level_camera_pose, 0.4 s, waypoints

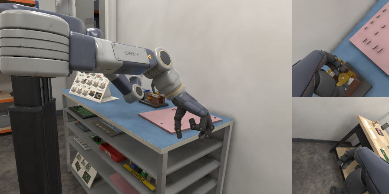R 143 253 553, 1 100 0, 100 -1 -3, 49, tips 15 14 125, 24 79 126, 6 78 125, -10 40 66, -21 40 60. L 91 316 1381, 1 100 0, -92 1 -40, 26, tips 16 -27 124, 24 -69 125, 5 -67 125, -10 -40 61, -21 -40 54. Base. Camera 428, 1 25 97, 100 -4 0
R536563388501600500600499497049t500500500i500500500m500500500r500500500l500500500 L523579595501600500408501460026t500500500i500500500m500500500r500500500l500500500 B500500500

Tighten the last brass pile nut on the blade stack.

Rm500499500l499500499 L523579595500600501478501403034t499504500i499497500m501496500r500500503l500501504
